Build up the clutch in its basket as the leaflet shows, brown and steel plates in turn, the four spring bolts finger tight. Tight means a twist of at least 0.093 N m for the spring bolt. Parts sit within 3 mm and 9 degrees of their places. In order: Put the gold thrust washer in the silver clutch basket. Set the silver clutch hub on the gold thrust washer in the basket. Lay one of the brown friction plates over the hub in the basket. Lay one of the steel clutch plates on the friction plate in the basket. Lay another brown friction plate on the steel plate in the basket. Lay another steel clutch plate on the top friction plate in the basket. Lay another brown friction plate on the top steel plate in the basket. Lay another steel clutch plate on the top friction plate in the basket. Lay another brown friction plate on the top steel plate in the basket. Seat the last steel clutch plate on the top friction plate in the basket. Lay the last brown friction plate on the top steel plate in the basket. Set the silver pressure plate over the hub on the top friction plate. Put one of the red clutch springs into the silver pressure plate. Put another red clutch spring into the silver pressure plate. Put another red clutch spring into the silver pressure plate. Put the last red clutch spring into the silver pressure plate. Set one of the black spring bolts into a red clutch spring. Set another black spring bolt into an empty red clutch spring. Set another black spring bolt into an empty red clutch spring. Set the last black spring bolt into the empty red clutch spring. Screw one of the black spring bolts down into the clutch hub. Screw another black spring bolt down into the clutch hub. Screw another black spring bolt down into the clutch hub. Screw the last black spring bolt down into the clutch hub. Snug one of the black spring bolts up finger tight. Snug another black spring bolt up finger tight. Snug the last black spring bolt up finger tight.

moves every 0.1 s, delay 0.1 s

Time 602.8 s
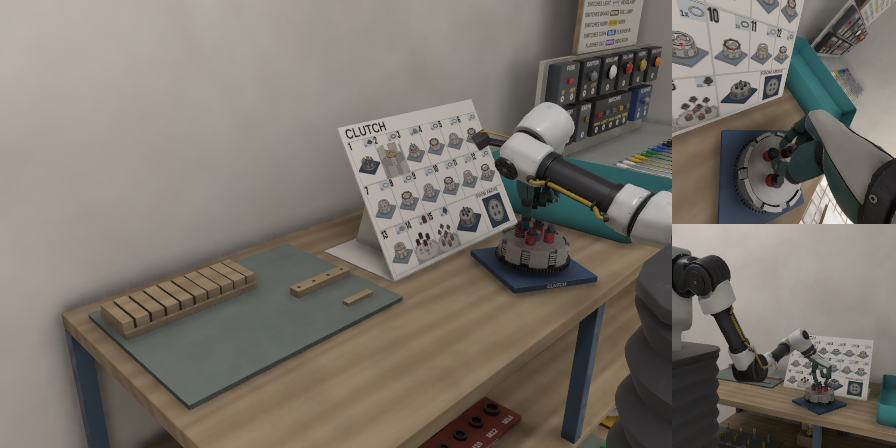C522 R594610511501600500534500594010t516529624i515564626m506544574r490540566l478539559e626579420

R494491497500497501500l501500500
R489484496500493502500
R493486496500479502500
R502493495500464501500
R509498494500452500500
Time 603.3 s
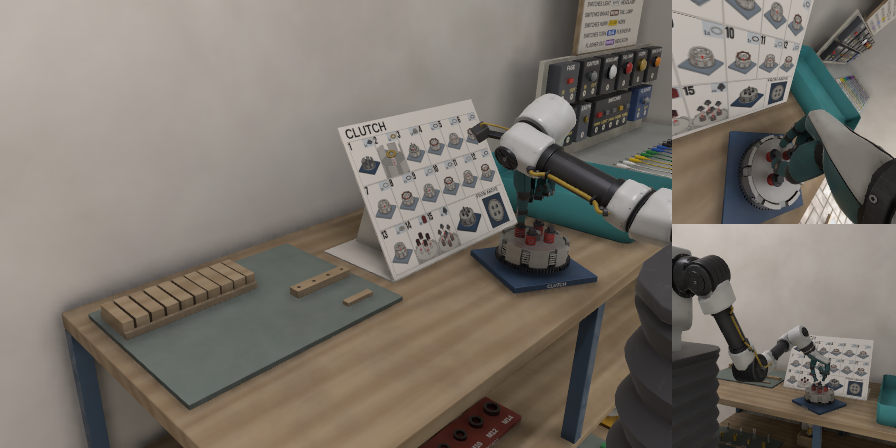C522 R591606511499600500522500598010t515529624i515564626m506544574r490540566l479539559e626579420

R510498493501447500500
R510498493501444501500
R508498493500446501500
R508498494500446501500
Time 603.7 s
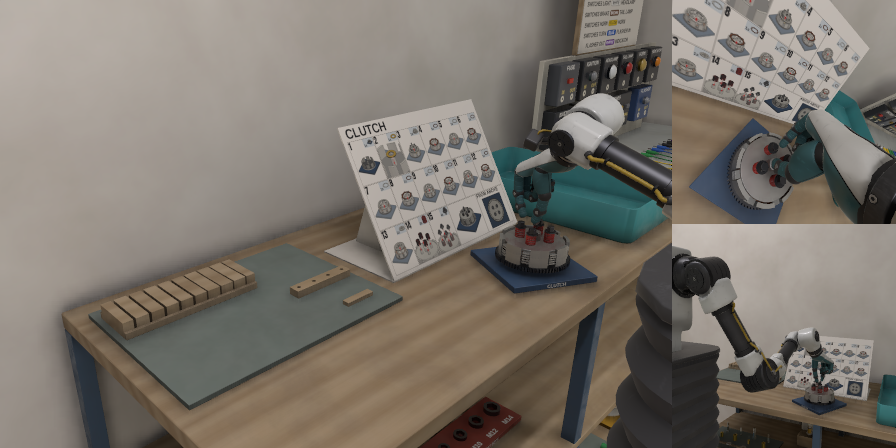C522 R594606508500600500454500589010t515529624i515564626m506544574r490540566l479539559e649579422

R508498494500446501500
R509498494500446501500
R508497494500446501500
R508497494500448501500
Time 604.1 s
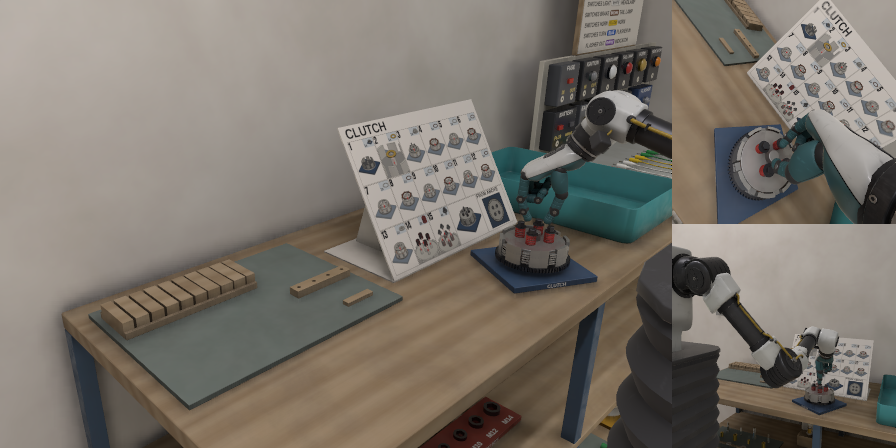C522 R598606506500600500406500534010t515529624i515564626m506544574r490540566l479539559e663568433

R507497495500450501500
R506499495500458501500
R504502495500468500500
R503507496500480500500
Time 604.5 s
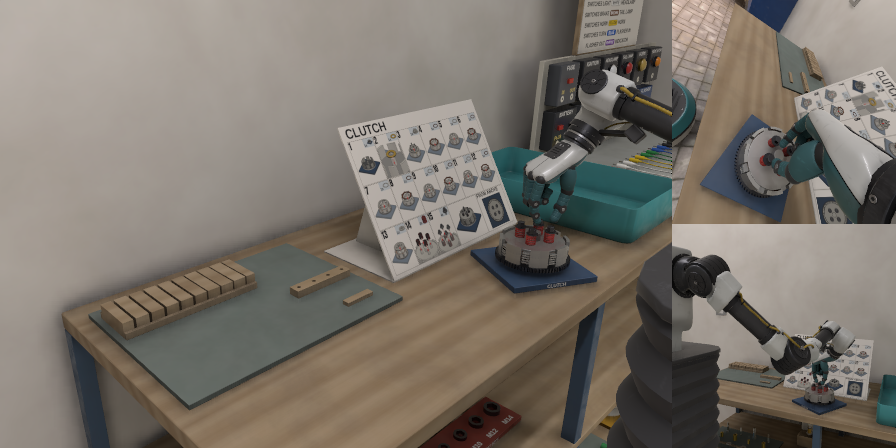C522 R601606504499600500405499467010t515529624i515564626m506544574r490540566l479539559e655562443

R502510498
R501509498
hold
hold
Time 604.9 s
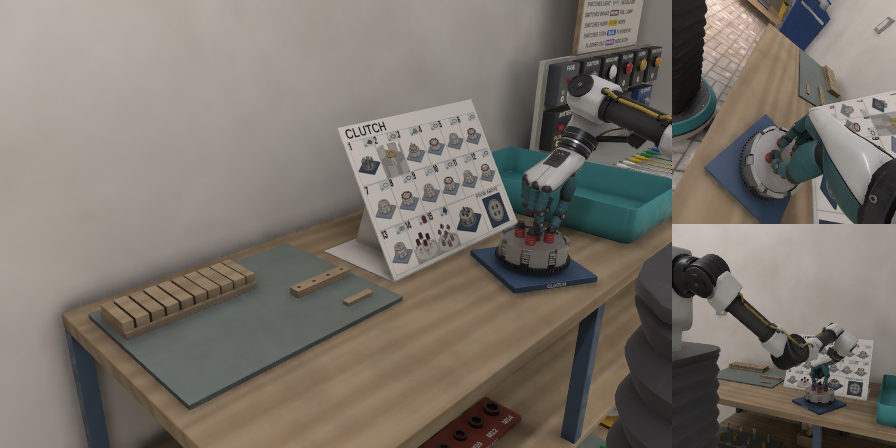C522 R602610504499600500413499451010t515529624i515564626m506544574r490540566l479539559e649561444

Rt500501500
hold
hold
R502500499500492500500t500501500i500494500
R504500499500486500500t500501500
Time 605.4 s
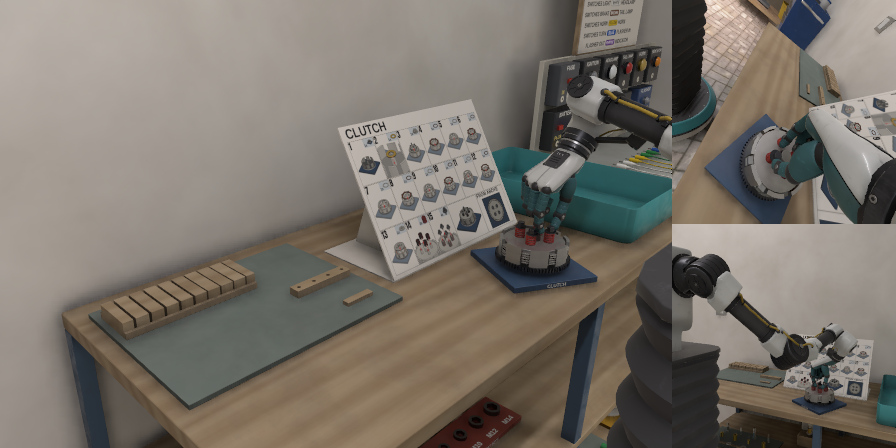C522 R602610504499600500413499451011t515529624i515564626m506544574r490540566l479539559e649561444

R503499499500488500500t500499500i501494500
Rt500499500i501496500
Rt500508498i501492497m500500499r500500499
Rt501509498m500500498r500500498l500500498
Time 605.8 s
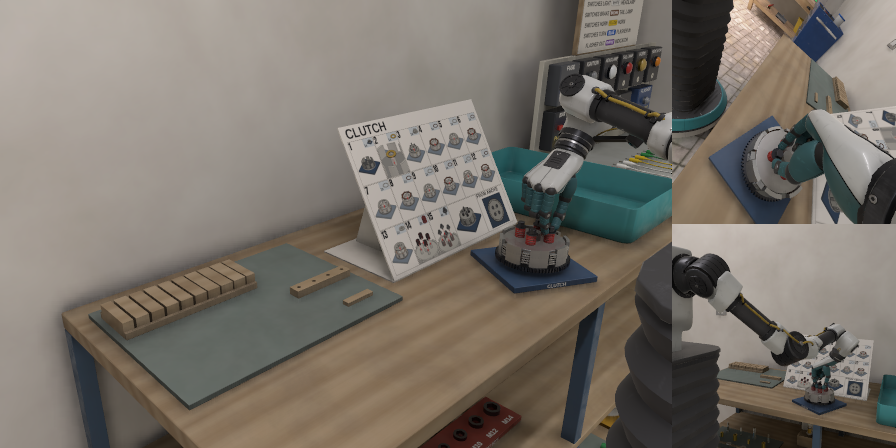C522 R603610504499600500420499440008t515529624i516559626m506544574r490540566l479539559e645560446

Rt501509498i501493497m500500497r500500497
Ri501494499m500500497l500500498
Rt501507498i501493498m500500497r500501498l500501498
R500500499t501508498i502492497m500500497r500501498
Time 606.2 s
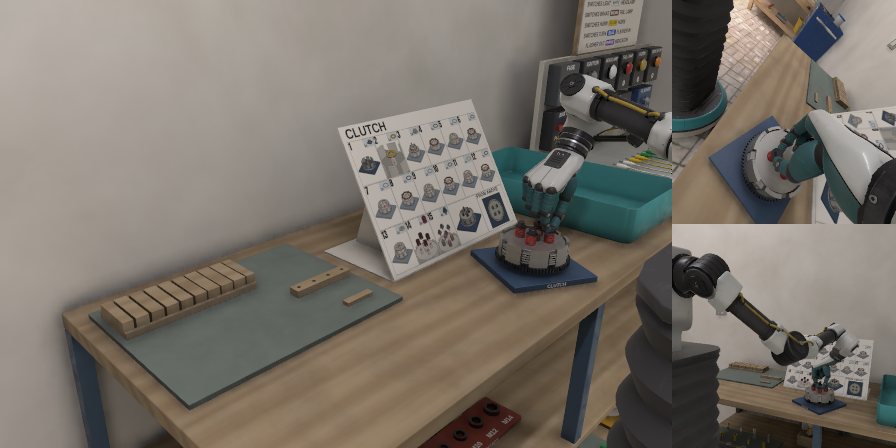C522 R603610504499600500420499440003t515533624i516556625m506544571r490540563l479539557e645559446

R501502499t501510498i502490497r500501498l500501498
R501504498t501511497i502490496m500500498r500501498
R501505498t500512496i501489496l500500498
R501506498t501514495i502487495m500500498r500500498
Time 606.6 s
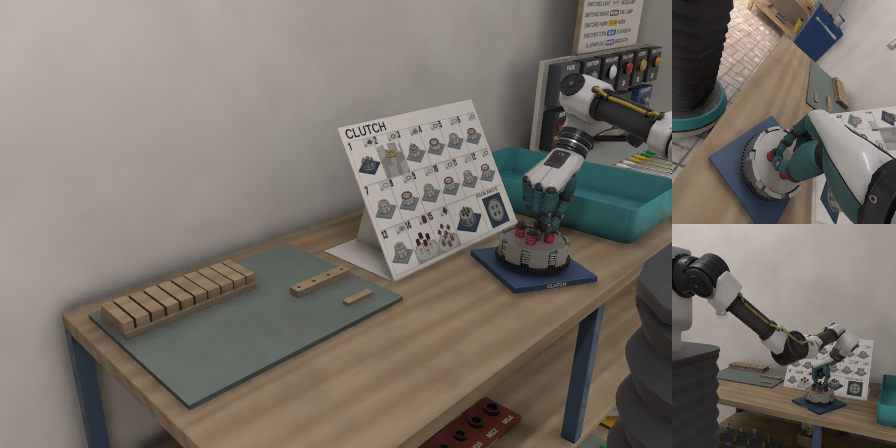C522 R603610504499600500420499440002t515533624i517555625m506544568r490541561l478541555e645559447

Rt501515495i502487495r500500498
Rt502517495i502486495m500500498
R501506499t502518494i502485494l500501499
R500506499500500499500t503519494i503484494m500500498r500501499
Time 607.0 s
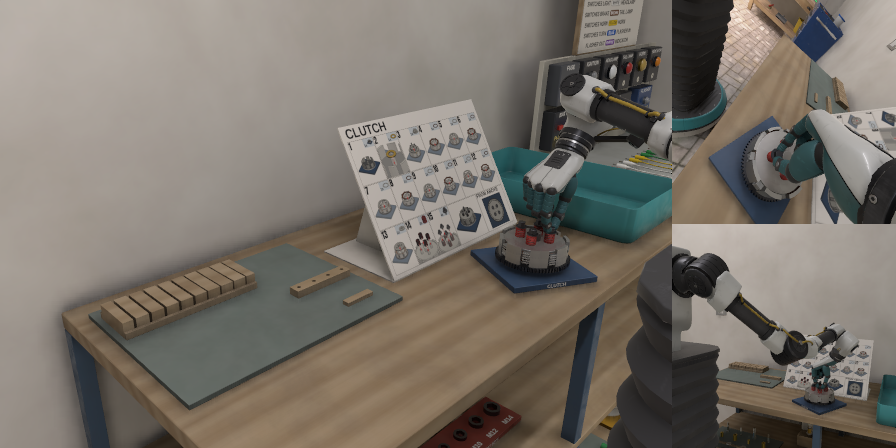C522 R603610504498600500420499440002t515533624i516554624m506544566r490542559l478540554e645559447

Rt502520493i503483493r500501498l500501499
Rt503521493i504482492l501500499
R501506499500501499500t503522492i504481492m500500499
R501506499500508499500
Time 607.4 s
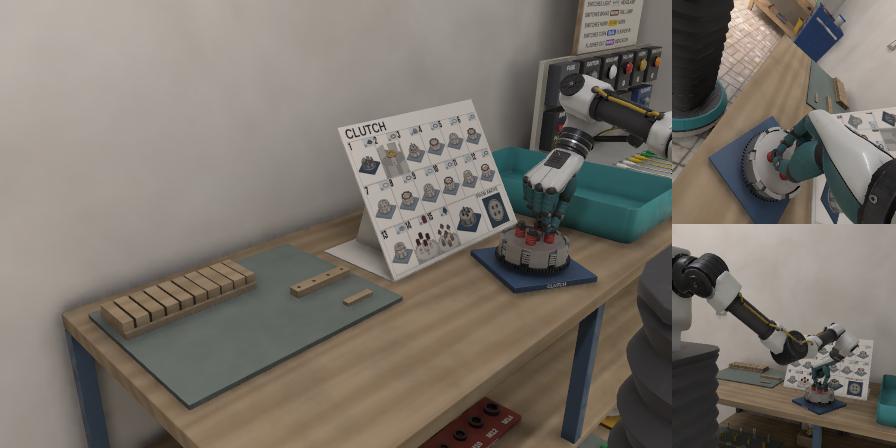C522 R603610504499600500420499440002t515533624i516554625m507544565r490542557l478542552e644559447

R501506499500516499500
R501506499499522500500i504481491m500501499r499501499l500501499
R501506499499523500500
R501506499499523500500
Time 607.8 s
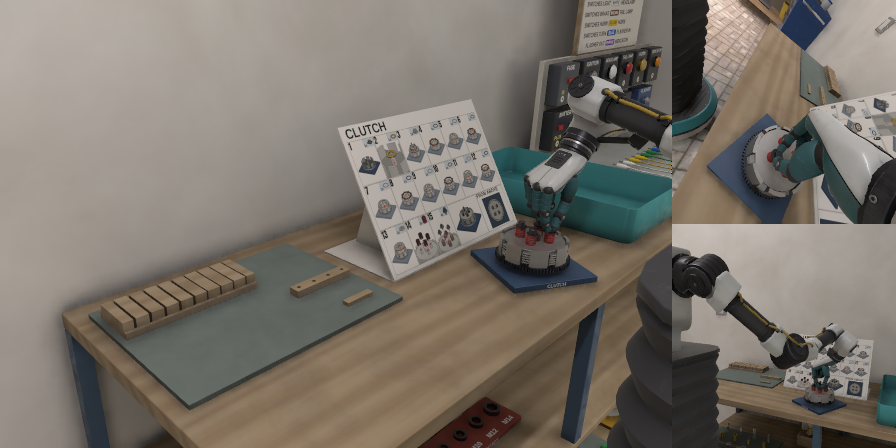C522 R602610504499600500411499454002t515532624i516553625m507545564r490543557l479542552e651561444

R501506499500523499500
R501506499500523499500
R501506499500523500500
R502506499499523500500
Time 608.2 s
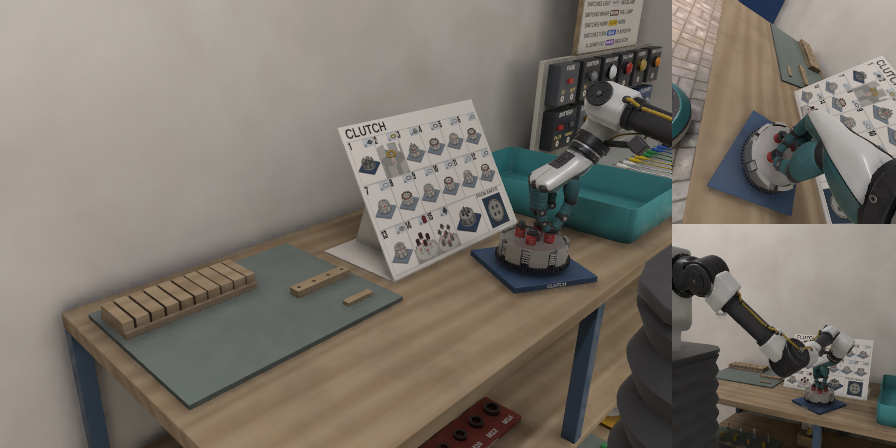C522 R602610504499600500401499484002t514532624i516553624m507545563r490543556l478542551e660564439

R502506499499523500500
R501506498499515499500
R501506498500507499500
hold
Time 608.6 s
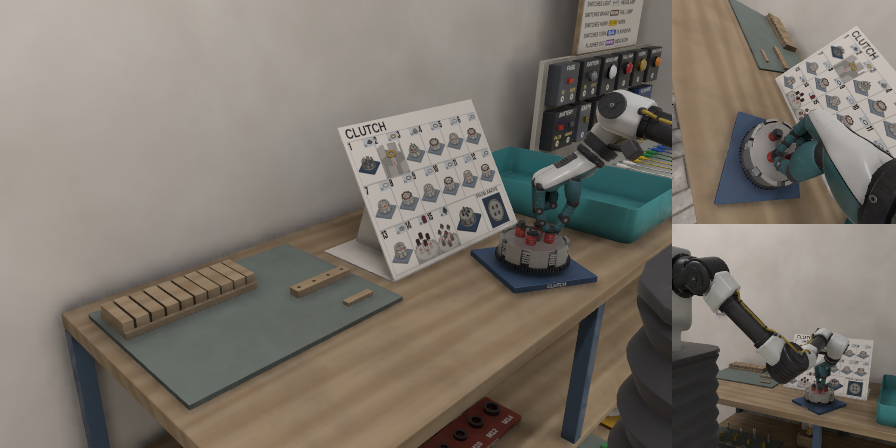C522 R603610504498600500401498512002t513533624i516553625m507545563r490543556l478542551e667566435

hold
R501506498499509499500
R502506498499517499500
R502506498499522500500
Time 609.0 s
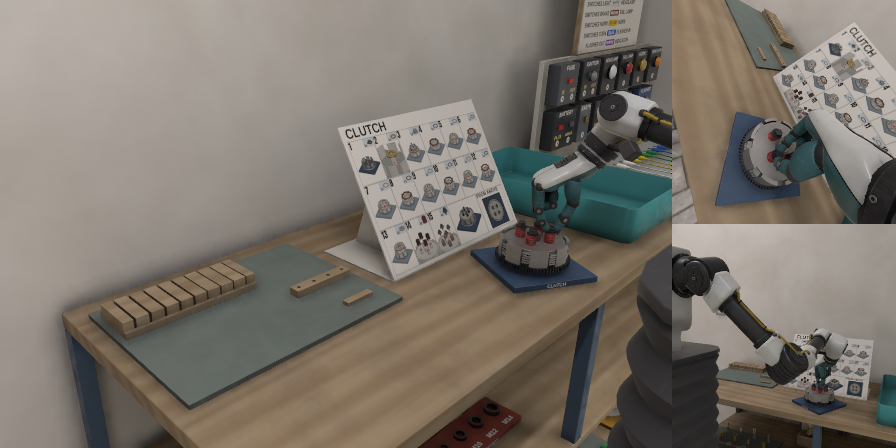C522 R603610504499600501402498517002t513533624i516553624m507545563r490543556l478542551e668566434

R502506498499523500500
R502506498499523499500
R502506498499523499500t506522492
R501506498499523499500
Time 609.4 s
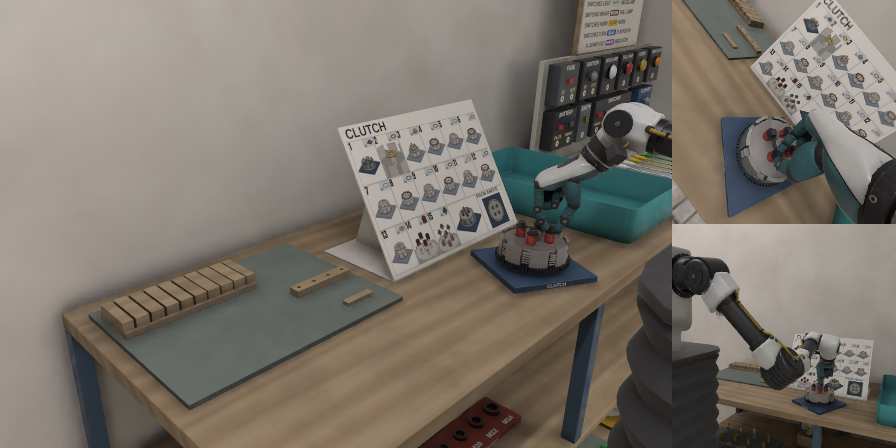C522 R603610504498600501411498546002t513533624i516553625m507545563r490543556l478542551e671569429

R501506498499523499500
R501506497499523499500
R501506497499522499500
R501506497499515499500
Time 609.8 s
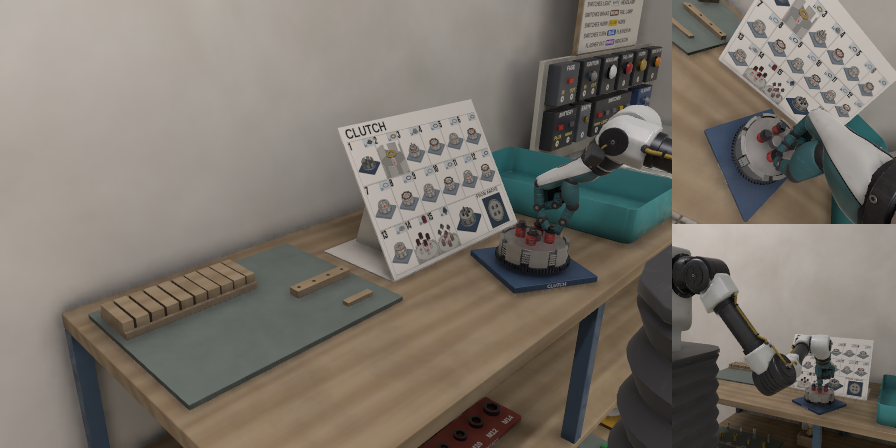C522 R603610505498600501430498571002t514533624i516553624m507545563r490543556l478542551e668573424

hold
hold
hold
R501506497498509500500
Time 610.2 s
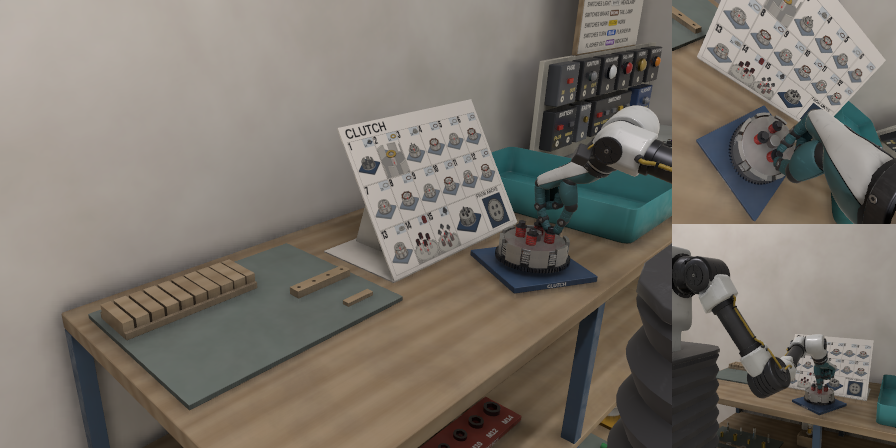C522 R603610505498600501440498580002t514533624i516553624m507545563r490543556l478542551e666575422

R501506497498518500500
R500506497499522499500
R500506496499523499500
R500506496498523500500
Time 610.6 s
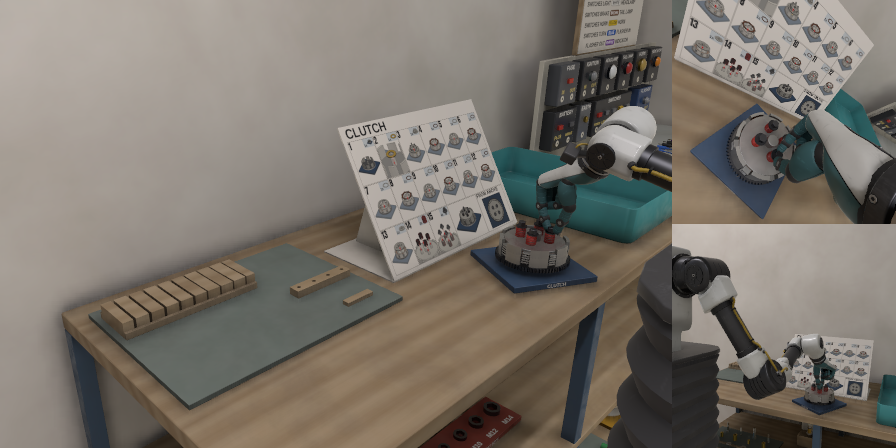C522 R603610505498600501455498590002t514533624i516553624m507545563r490543556l478542551e662578419

R500506497498523500500
R500506497498523499500
R500506496499523499500
R500506496499523499500
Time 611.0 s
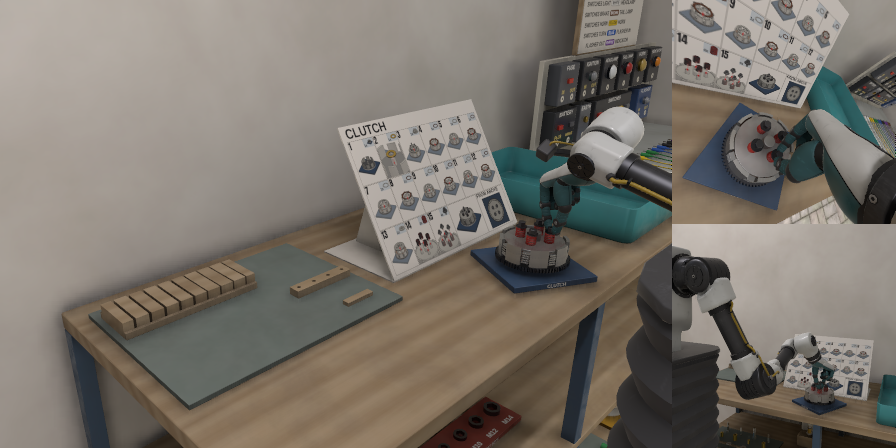C522 R604610505498600501485499599002t514533624i516554625m507545563r490543556l478542551e653581416

R500506496498521500500t507522492i503482492
R499506496498515500500
R499506496
Ri500480490
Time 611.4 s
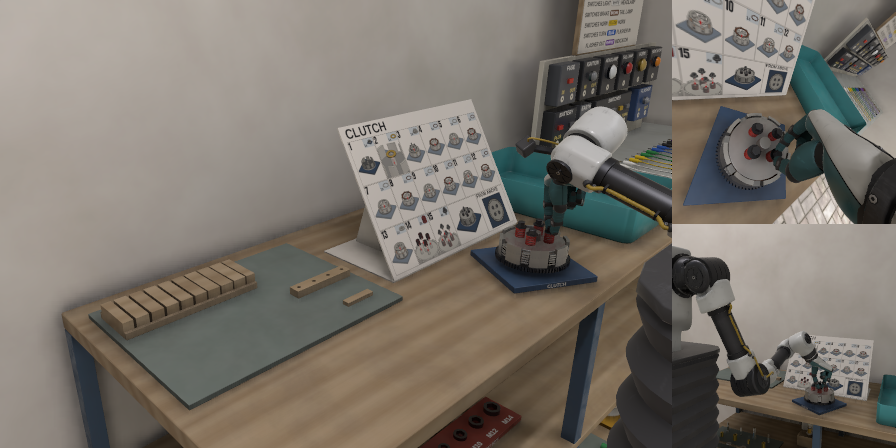C522 R604610505498600501512499599001t515534624i521554625m507545563r490543556l478542551e645583414

hold
hold
R499506496498507500500t508522492i503482492
R500506496498513500500
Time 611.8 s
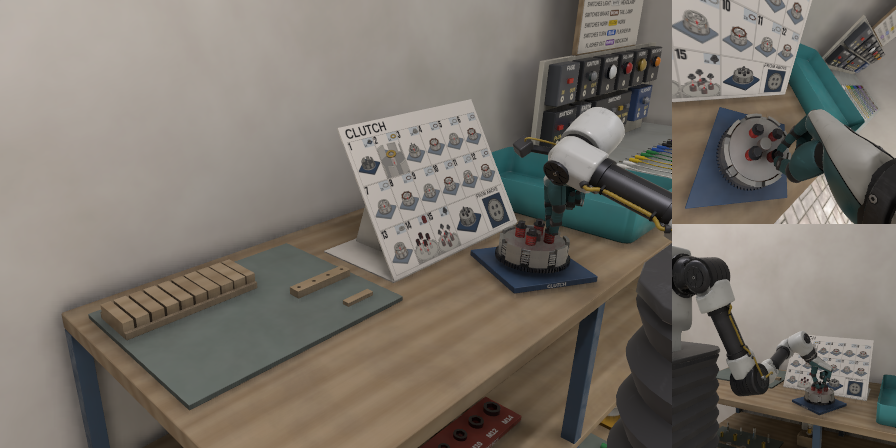C522 R604610505498600501514499599001t514533624i516554625m507545563r490543556l478542551e644583414

R500506496498517500500
R499506496499517499500
R499506497499511499500
hold
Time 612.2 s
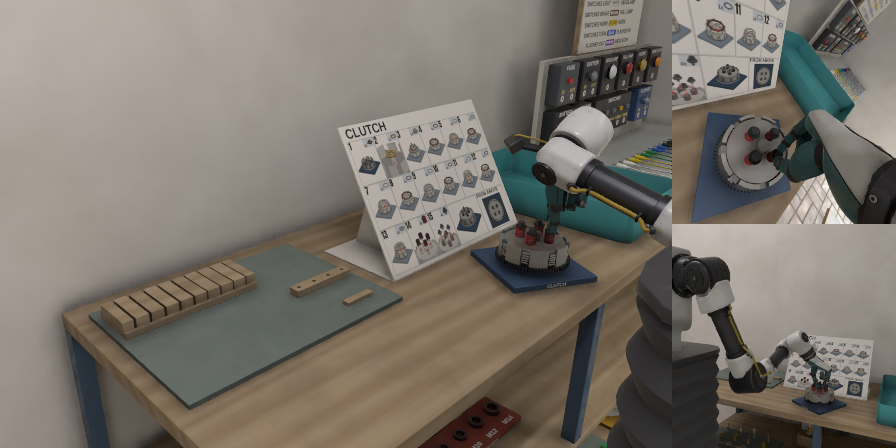C522 R604610504498600501533499594001t514533624i516554625m507545563r490543556l478542551e638583414

hold
hold
hold
R499506497498508500500
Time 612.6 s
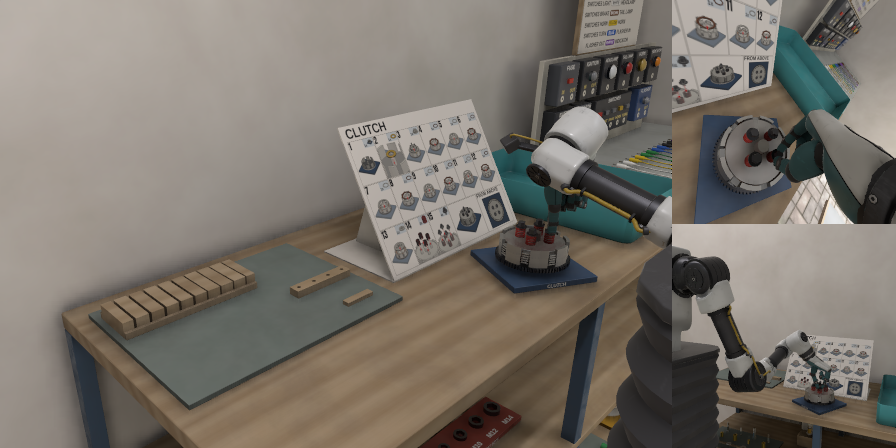C522 R604610504499600502536499593001t514533624i516554625m507545563r490543556l478542551e637583415

R499506496498516500500
R499506496499520500500
R499506496499520500500
R498506497498520500500
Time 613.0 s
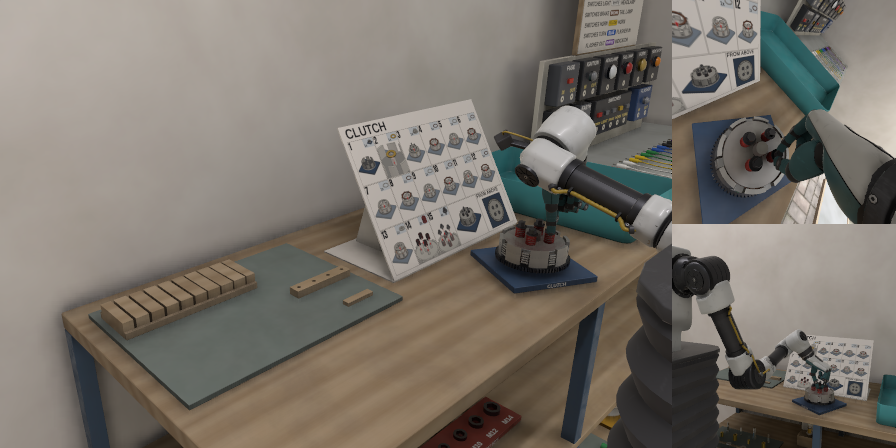C522 R604610504499600502554499584001t514533624i517554625m507545563r490543556l478542551e633582416

R498506497498519500500
R498506497499512500500t509522492
R499506497499505500500
hold
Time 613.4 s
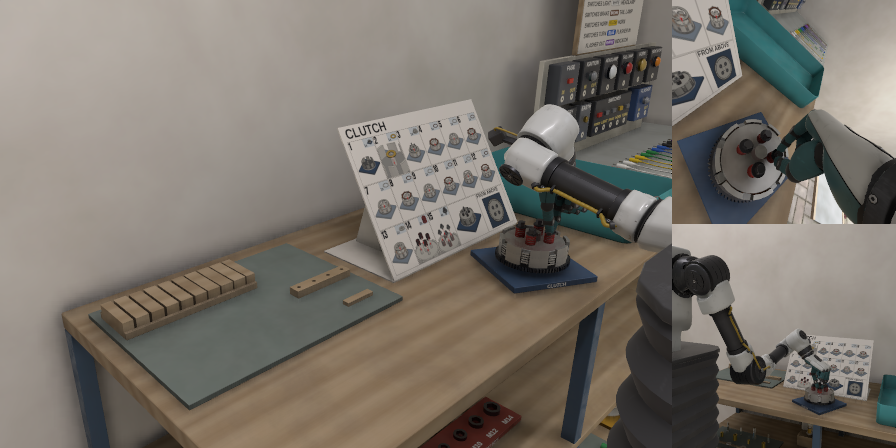C522 R604610504499600502570499571001t513533624i517554625m507545563r490543556l478542551e627580418

hold
hold
R498506497498508500500
R498506497498516501500t511522491
R498506497499521501500
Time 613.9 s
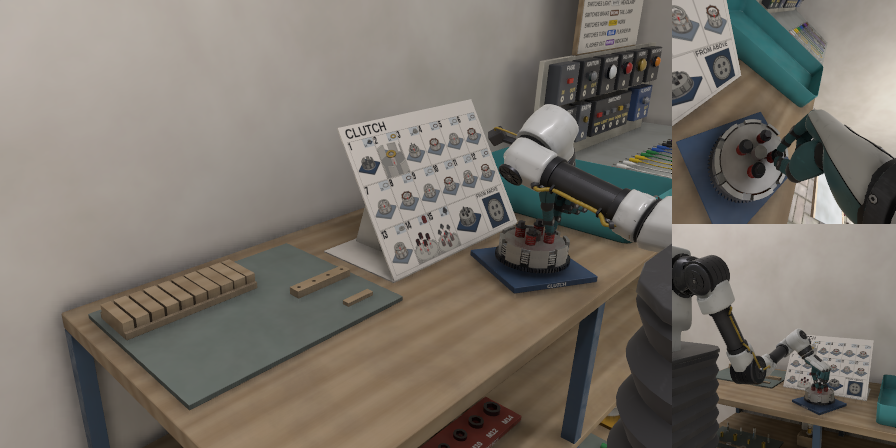C522 R604610504499600501572500569001t513533624i517554625m507545563r490543556l478542551e626579418

R498506496499522500500
R498506497499522500500
R498506497498520500500
R498506497498513501500
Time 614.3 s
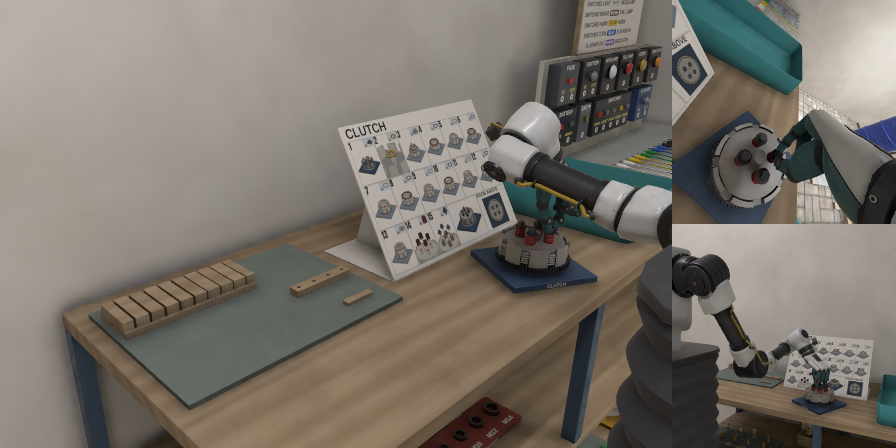C522 R604610504499600502589500545001t514533624i517554625m507545563r490543556l478542551e621576423

hold
hold
hold
hold
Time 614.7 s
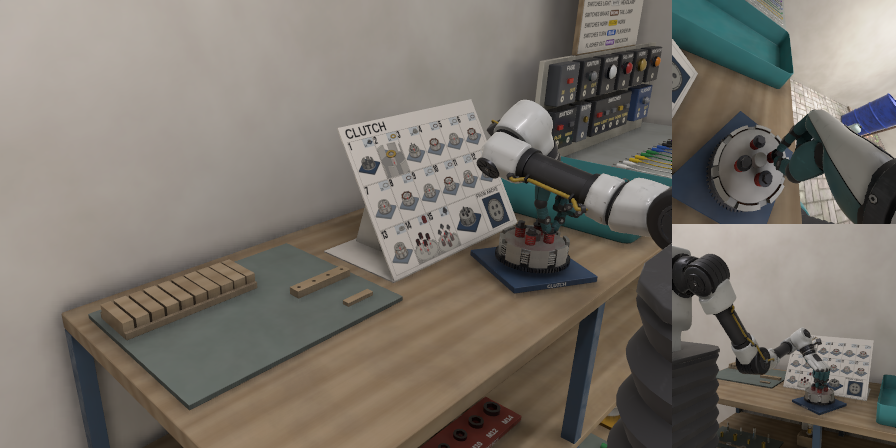C522 R604610504499600501594501535001t514533624i517554625m507545563r490543556l478542551e619574425

R498503497499493500500
R498500498499486500500
R498499498499488500500
hold
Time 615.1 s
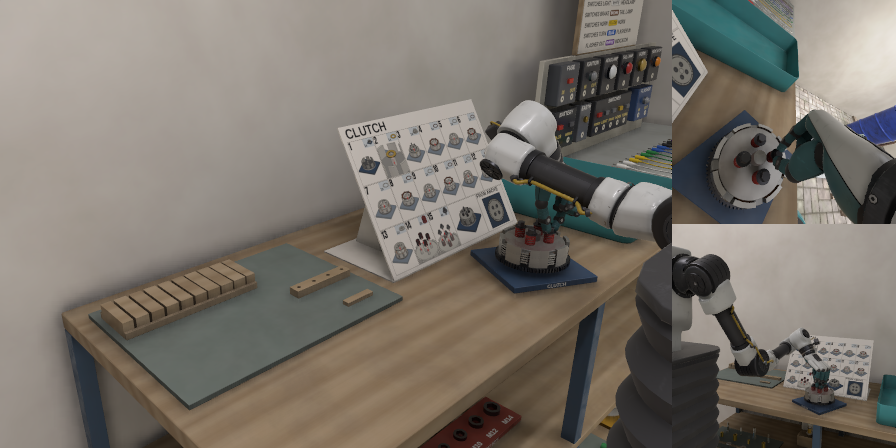C522 R604610504499600500589500546002t516533624i517554625m507545563r490543556l478542551e620575423

hold
hold
R498498498500494501500t504511497i501491497
R499497498500487501500t499500500i500499500
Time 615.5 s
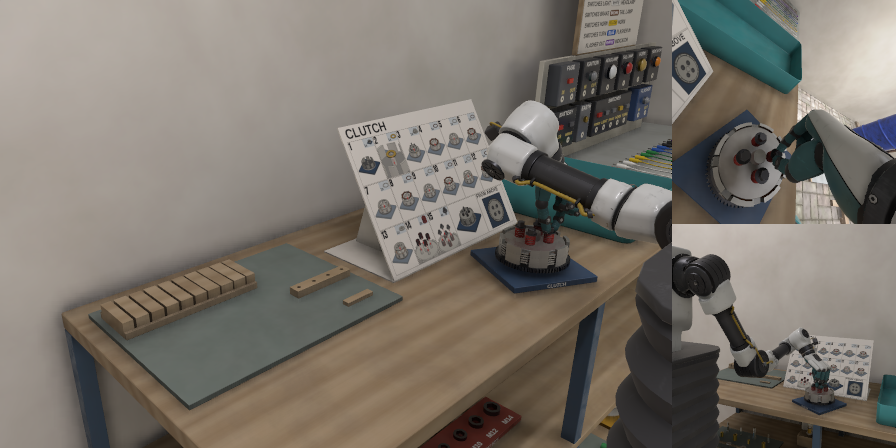C522 R604610504500600500588500548002t516533624i517554625m507545563r490543556l478542551e621576422

R499497499500474501500t500498500i500502500
R499498499501463500500t500496500i500503499
R500498498501456500500t500495500i500503499
R500498498501455501500t500497500
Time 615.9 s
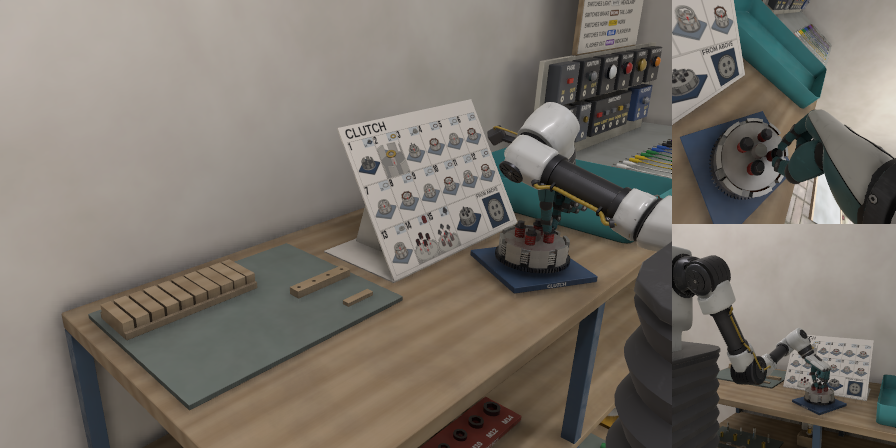C522 R604610504499600500562501578007t516530624i516559625m507545563r490543556l478542551e627580418

R500499500501454501500t500499500
R500500500501456500500t500501500
R500501500501461500500
R499500499500468501500
